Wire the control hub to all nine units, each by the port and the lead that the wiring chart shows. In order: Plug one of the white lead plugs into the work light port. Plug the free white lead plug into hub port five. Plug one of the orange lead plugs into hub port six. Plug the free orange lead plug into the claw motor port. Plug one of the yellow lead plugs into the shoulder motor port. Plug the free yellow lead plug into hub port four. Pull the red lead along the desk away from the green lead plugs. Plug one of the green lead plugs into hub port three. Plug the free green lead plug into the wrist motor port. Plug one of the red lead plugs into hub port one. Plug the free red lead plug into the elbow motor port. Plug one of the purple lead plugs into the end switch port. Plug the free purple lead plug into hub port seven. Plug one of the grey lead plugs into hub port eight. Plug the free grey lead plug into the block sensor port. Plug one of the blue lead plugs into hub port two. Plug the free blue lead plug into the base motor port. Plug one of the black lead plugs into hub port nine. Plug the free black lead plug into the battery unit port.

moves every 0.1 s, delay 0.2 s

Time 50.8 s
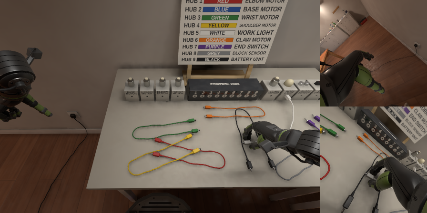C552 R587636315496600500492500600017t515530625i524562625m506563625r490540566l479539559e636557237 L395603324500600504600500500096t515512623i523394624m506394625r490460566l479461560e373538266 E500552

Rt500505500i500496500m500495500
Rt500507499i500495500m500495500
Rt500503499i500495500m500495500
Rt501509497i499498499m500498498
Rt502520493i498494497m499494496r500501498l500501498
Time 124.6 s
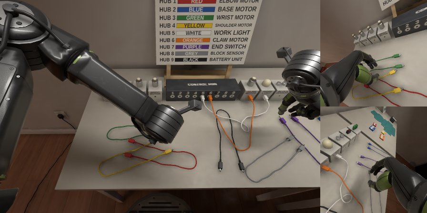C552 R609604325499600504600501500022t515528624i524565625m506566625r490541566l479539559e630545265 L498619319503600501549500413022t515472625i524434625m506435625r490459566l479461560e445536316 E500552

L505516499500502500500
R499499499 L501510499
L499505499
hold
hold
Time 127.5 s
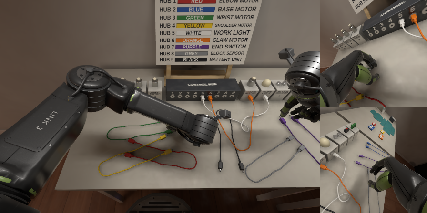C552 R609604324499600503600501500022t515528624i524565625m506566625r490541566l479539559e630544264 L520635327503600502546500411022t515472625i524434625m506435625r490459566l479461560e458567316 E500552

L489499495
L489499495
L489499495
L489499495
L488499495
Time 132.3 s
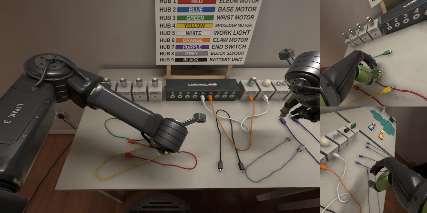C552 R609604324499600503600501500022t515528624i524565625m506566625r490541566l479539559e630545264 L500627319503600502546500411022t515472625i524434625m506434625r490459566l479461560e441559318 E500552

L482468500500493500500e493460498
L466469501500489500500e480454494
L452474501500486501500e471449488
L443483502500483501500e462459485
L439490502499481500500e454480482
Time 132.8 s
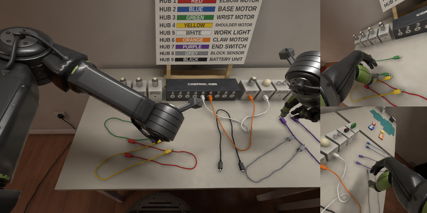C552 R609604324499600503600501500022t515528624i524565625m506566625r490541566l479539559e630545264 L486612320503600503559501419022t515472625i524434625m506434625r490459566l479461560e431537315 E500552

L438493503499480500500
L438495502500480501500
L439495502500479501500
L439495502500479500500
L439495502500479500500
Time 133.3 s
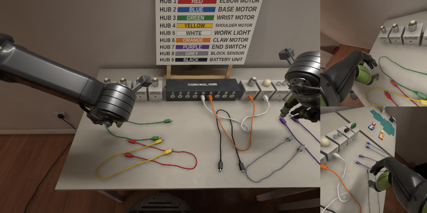C552 R609604324499600503600501500022t515528624i524565625m506566625r490541566l479539559e631545264 L456608321502600503583500444022t515472625i524434625m506434625r490459566l479461560e404533302 E500552

L439495502500480501500e460504463
L439495502500481501500e464504461
L440495502500482501500
L445495502500485501500
L450495502501487501500
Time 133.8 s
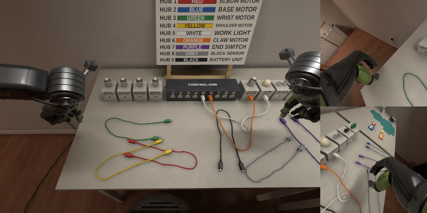C552 R609604324499600504600501500022t515528624i524565625m506566625r490541566l479539559e631545264 L420606323501600503598500482022t515472625i524434625m506434625r490459566l479461560e382536281 E500552

L457496502501490501500
L464497501500493501500
L472497501500496501500
L479497500500498500500
L489498500
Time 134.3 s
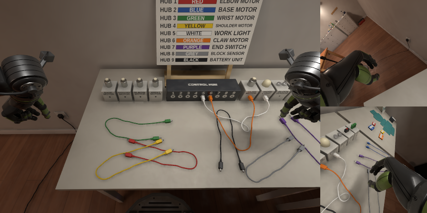C552 R609604324499600503600501500022t515528624i524565625m506566625r490541566l479539559e631545264 L398604324500600503600500499022t515472625i524434625m506434625r490459566l479461560e374541267 E500552

hold
L500499499
hold
L502499499
L509500498
L519501497500501500500
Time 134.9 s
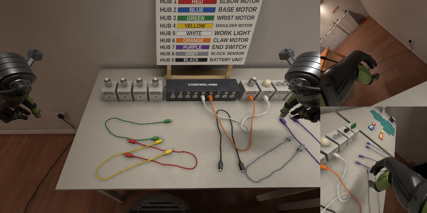C552 R609604324499600503600501500022t515528624i524565625m506566625r490541566l479539559e631545264 L394604324500600503600500500022t515472625i524434625m506434625r490459566l479461560e373542265 E500552

L529502496500505500500
L538503496500509500500
L547505495500513500500
L554505494500516500500
L558506493500519500500e528488539
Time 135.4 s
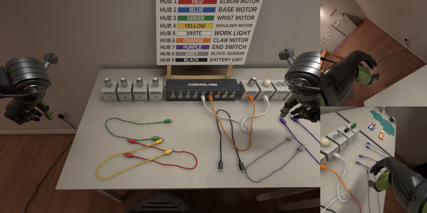C552 R609604324499600503600501500022t515528624i524565625m506566625r490541566l479539559e631545264 L409606323500600503599500490022t515472625i524434625m506434625r490459566l479461560e378539276 E500552

L560506493500521499500
L560505493500523499500
L560506492500523499500
L560506493500524499500
L560506493500524499500e549498533
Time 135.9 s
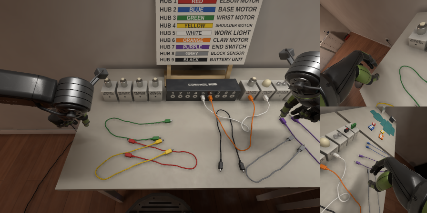C552 R609604324499600503600501500022t515528624i524565625m506566625r490541566l479539559e631545264 L445610319501600503586501449022t515472625i524434625m506434625r490459566l479461560e397535298 E500552

L559506493500523500500
L559506493500522500500
L557508493500521499500
L552511494500519499500
L543516495500515499500
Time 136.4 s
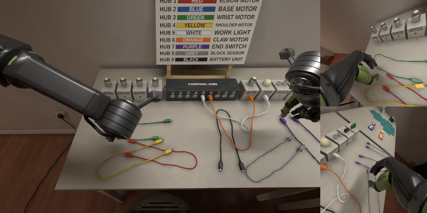C552 R609604324499600503600501500022t515528624i524565625m506566625r490541566l479539559e631545264 L475613316502600503559501420022t515472625i524434625m506434625r490459566l479461560e426536313 E500552

L533520496500511499500
L521522497500508499500
L512522498500506499500
L504518499
L500512499
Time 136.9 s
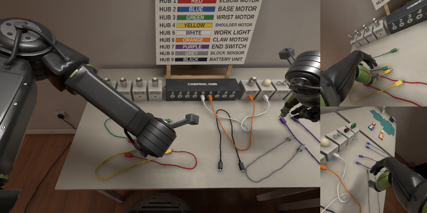C552 R609604324499600503600501500022t515528624i524565625m506566625r490541566l479539559e630545264 L495623315503600502539501408022t515472625i524434625m506434625r490459566l479461560e441544317 E500552

L499506499
hold
hold
L506501502
L513503505
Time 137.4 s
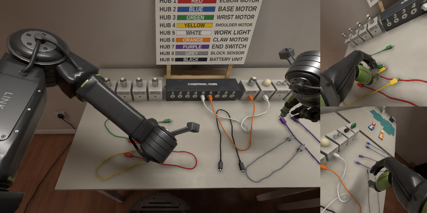C552 R609604324499600503600501500022t515528624i524565625m506566625r490541566l479539559e630545264 L496628314503600502538500407022t515472625i524434625m506434625r490459566l479461560e442547318 E500552

L518503506500499500500
L519504506
L517508505
L512512504501499499500
L506512502
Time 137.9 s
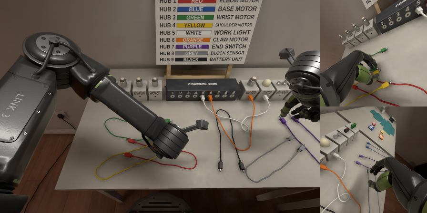C552 R609604324499600503600501500022t515528624i524565625m506566625r490541566l479539559e630545264 L505631318503600501539500408022t515472625i524434625m506434625r490459566l479461560e450550318 E500552

L501509500
L495505497500500500500
L491501496
L489499495
L489499495
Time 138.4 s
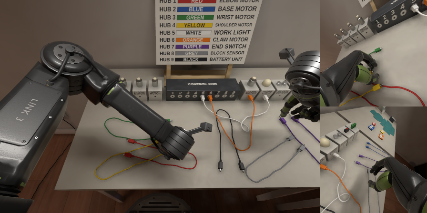C552 R609604324499600503600501500022t515528624i524565625m506566625r490541566l479539559e630544264 L505636318503600502540501408022t515472625i524434625m506434625r490459566l479461560e451553318 E500552

L489499495
L489499495
L491499495
L492500496
hold
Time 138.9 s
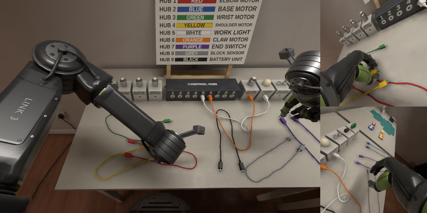C552 R609604324499600503600501500022t515528624i524565625m506566625r490541566l479539559e630545264 L500636316503600502540501408022t515472625i524434625m506434625r490459566l479461560e447553318 E500552

L497499499
Lm501500500
hold
hold
L499500499
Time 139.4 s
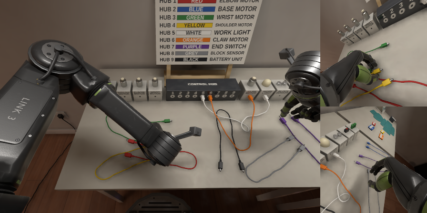C552 R609604324499600503600501500022t515528624i524565625m506566625r490541566l479539559e630545264 L498636315503600502540501408022t515472625i524434625m507435625r490459566l479461560e446553318 E500552

L499501499
Lm499500500
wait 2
L499501496500506500500t500495500i500504500m500505500
L499501494500512500500e495500500
L498500495500509500500t499495500i500505500e493503500
L498500497t499496500i500505500m500505500
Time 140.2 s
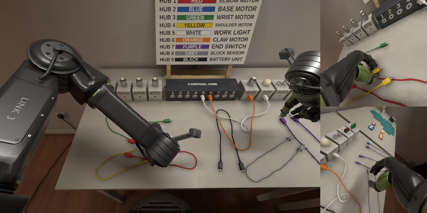C552 R609604324499600503600501500022t515528624i524565625m506566625r490541566l479539559e630545264 L498636314503600502530501405013t516467624i524438625m506439625r490459566l479461560e445552318 E500552

Lt499496500i500505500
Lt499499500i500501500m500501500
L499501498t500488496i499506498m500505498r500500499l500500499
Lt501477491i498512496m500510495r500500497l500500497
Lt502470487i497515494m499514493
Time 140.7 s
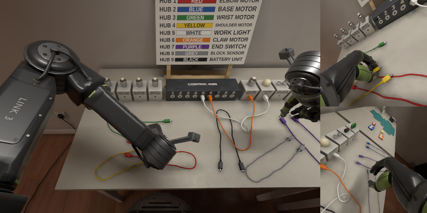C552 R609604324499600503600501500022t515528624i524565625m506566625r490541566l479539559e630545264 L498636314503600502529501404008t516465624i524441626m506441625r490459566l479461559e444553318 E500552

Lr500500497l501500497
Lr500500497l501500497
L499499499
L499493499r500500497l500500498e495500501
L499484499t502475489i498513495m500512494l500500498e493497499
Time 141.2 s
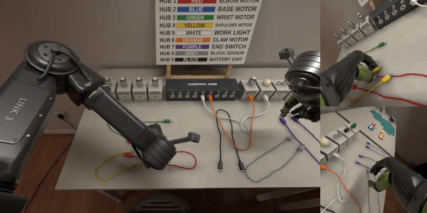C552 R609604324499600503600501500022t515528624i524565625m506566625r490541566l479539559e630545264 L498636314503600502529501404007t516464624i523441625m506442625r491460561l480461555e444553318 E500552

L499473499500495499500t502480492i499510496m500509496r499500497l500500498
L498464500500489499500l500499498
L494457503501482499500t502479491i498511496m499510495r500499498e500472498
L488455506501476498500t502476490i497512495m499512494l500499499
L478463512501472498500t503473489i497514495m500513494r500499499l500499499e487474495
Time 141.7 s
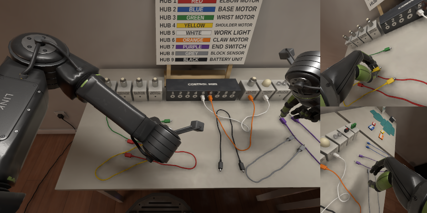C552 R609604324499600503600501500022t515528624i524565625m506566625r490541566l479539559e630545264 L497618315505600503548501412007t516464624i524441625m506442625r490459557l479460552e442545317 E500552

L468475518502471499500t503472488m500514494r499499499e480473494
L463488522502471499500l500499499e481475492
L461500523502470498500t503476490i498513495m499513494r500499499e482480492
L462507522502471499500t502480492i498511496m499510495r500498499e482493495
L464510522502474499500t502479492m499511495e481505497
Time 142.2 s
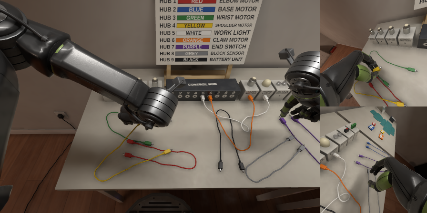C552 R609604324499600503600501500022t515528624i524565625m506566625r490541566l479539559e631545264 L481610325506599509584500446007t516463624i524441626m506441626r490458556l478458551e432532314 E500552

L466513520502477500500t502480492
L469515517502480500500m500510495
L476516513502485500500
L483517509502491500500
L490515505501496500500
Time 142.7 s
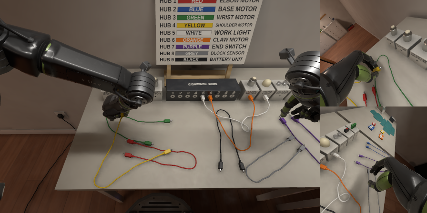C552 R609604324499600503600501500022t515528624i524565625m506566625r490541566l479539559e631545264 L464617335502599514599500485007t516464624i524441626m506442625r490457556l478458550e423537313 E500552

L496511502
L498505499
hold
L499499499
hold
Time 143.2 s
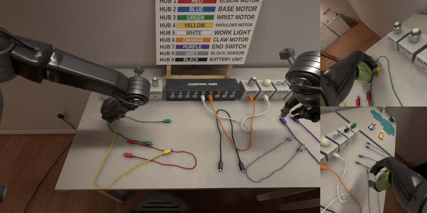C552 R609604324499600503600501500022t515528624i524565625m506566625r490541566l479539559e631545264 L461623337501599514599500488007t516464624i524441626m506441625r490457556l478458550e422540313 E500552

L499500500
L499501506499498500500
L499503512498497500500
L499505519496495500500
L498507523495494500500
L498507524495493500500t503479492m499511495
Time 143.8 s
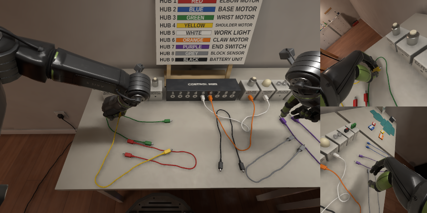C552 R609604324499600503600501500022t515528624i524565625m506566625r490541566l479539559e631545264 L461625344500600510600500494007t516464624i524441626m506441625r490457556l478458550e424542314 E500552

L499506523495493500500t504476490i497513495m499513493
L499504520497495500500t504473489i497514495m499514493
L499503516498497500500t504472488i497515494
L499502512499498500500t503475490i498513495m500512494
L499501508t502481493i498511496m500510496
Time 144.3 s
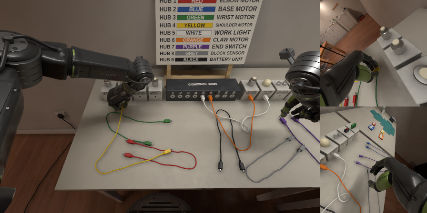C552 R609604324499600503600501500022t515528624i524565625m506566625r490541566l479539559e631545264 L461628354500600502600500504007t516463624i523441626m505442625r490457556l478458550e430547316 E500552

Lm500510495
Lt502480492
hold
hold
L499499503500501500500
